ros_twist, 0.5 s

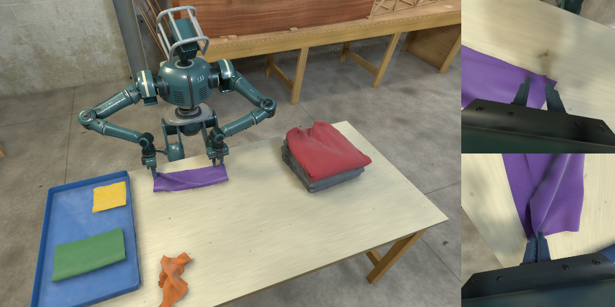R 359 -272 830, 24 -1 -97, 97 -3 24, 2. L 379 69 824, 0 -2 -100, -8 100 -2, 30. Base. Camera 1403 -184 1938, -68 22 -70, 30 95 0

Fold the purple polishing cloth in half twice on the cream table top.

right_twist: {linear: {x: 0.000, y: 0.000, z: 0.000}, angular: {x: 0.00, y: 0.00, z: 0.00}}
right_gripper: {position: 0.004}
left_twist: {linear: {x: -0.001, y: -0.003, z: -0.015}, angular: {x: 0.00, y: 0.00, z: 0.02}}
left_gripper: {position: 0.030}
cmd_vel: {linear: {x: 0.000, y: 0.000}, angular: {z: 0.000}}
